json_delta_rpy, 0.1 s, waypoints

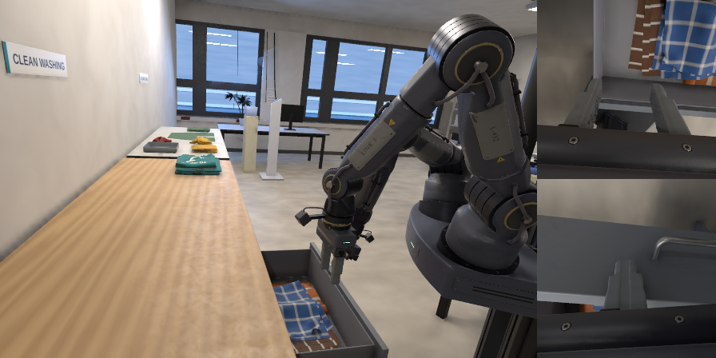R 383 -35 746, 24 14 -96, -63 77 -4, 0. L 385 262 920, 0 0 -100, 49 -87 0, 50. Base. Camera 366 911 1318, 27 -92 -28, -95 -30 7

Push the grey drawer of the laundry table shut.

{"right": {"position": {"x": 25.3, "y": 13.4, "z": 0.1}, "rotation": {"roll": 2.2, "pitch": -3.1, "yaw": -1.6}}, "left": {"position": {"x": 0.1, "y": 0.0, "z": -0.2}}, "base": {"forward": -0.5, "left": 0.4, "turn_left": 0.0}}
